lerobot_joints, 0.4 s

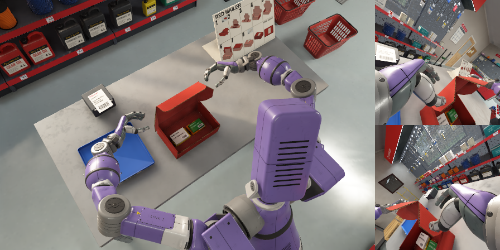R joints 108 51 -115 55 7 63 154, 581 -233 202, -26 91 -33, 96 27 -4, 47, tips 15 16 124, 21 77 126, 4 78 125, -12 78 122. L joints 119 48 -129 74 23 44 145, 576 138 203, -24 -91 -33, -97 25 3, 47, tips 15 -16 125, 21 -78 125, 4 -78 126, -12 -79 122. Torso joints 481. Base. Camera 89 331 1235, 32 -29 -90, -58 -81 6
{"right_j1.pos": 108.4, "right_j2.pos": 51.2, "right_j3.pos": -115.4, "right_j4.pos": 55.0, "right_j5.pos": 7.4, "right_j6.pos": 62.5, "right_j7.pos": 153.8, "right_grip.pos": 49, "right_thumb_x.pos": 14.8, "right_thumb_y.pos": 15.9, "right_thumb_z.pos": 124.5, "right_index_x.pos": 21.0, "right_index_y.pos": 77.4, "right_index_z.pos": 125.5, "right_middle_x.pos": 4.1, "right_middle_y.pos": 77.9, "right_middle_z.pos": 124.9, "right_ring_x.pos": -12.2, "right_ring_y.pos": 78.4, "right_ring_z.pos": 121.5, "left_j1.pos": 118.6, "left_j2.pos": 47.8, "left_j3.pos": -129.3, "left_j4.pos": 74.3, "left_j5.pos": 22.9, "left_j6.pos": 44.0, "left_j7.pos": 144.5, "left_grip.pos": 49, "left_thumb_x.pos": 14.9, "left_thumb_y.pos": -15.9, "left_thumb_z.pos": 124.5, "left_index_x.pos": 20.9, "left_index_y.pos": -77.6, "left_index_z.pos": 125.4, "left_middle_x.pos": 4.0, "left_middle_y.pos": -77.7, "left_middle_z.pos": 125.5, "left_ring_x.pos": -12.2, "left_ring_y.pos": -78.6, "left_ring_z.pos": 121.7, "t1.pos": 481.5, "forward.pos": 0.0, "left.pos": 0.0, "turn_left.pos": 0.0}

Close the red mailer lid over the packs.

{"right_j1.pos": 107.1, "right_j2.pos": 46.2, "right_j3.pos": -115.3, "right_j4.pos": 46.7, "right_j5.pos": 7.2, "right_j6.pos": 69.4, "right_j7.pos": 154.9, "right_grip.pos": 49, "right_thumb_x.pos": 14.7, "right_thumb_y.pos": 15.5, "right_thumb_z.pos": 124.4, "right_index_x.pos": 21.0, "right_index_y.pos": 77.8, "right_index_z.pos": 125.5, "right_middle_x.pos": 4.1, "right_middle_y.pos": 77.8, "right_middle_z.pos": 124.9, "right_ring_x.pos": -12.2, "right_ring_y.pos": 78.4, "right_ring_z.pos": 121.5, "left_j1.pos": 117.7, "left_j2.pos": 44.3, "left_j3.pos": -129.7, "left_j4.pos": 69.1, "left_j5.pos": 22.0, "left_j6.pos": 48.9, "left_j7.pos": 146.5, "left_grip.pos": 49, "left_thumb_x.pos": 15.3, "left_thumb_y.pos": -15.4, "left_thumb_z.pos": 124.4, "left_index_x.pos": 20.9, "left_index_y.pos": -77.4, "left_index_z.pos": 125.3, "left_middle_x.pos": 4.0, "left_middle_y.pos": -78.0, "left_middle_z.pos": 125.0, "left_ring_x.pos": -12.3, "left_ring_y.pos": -78.5, "left_ring_z.pos": 121.7, "t1.pos": 481.5, "forward.pos": -0.2, "left.pos": -0.2, "turn_left.pos": 0.0}
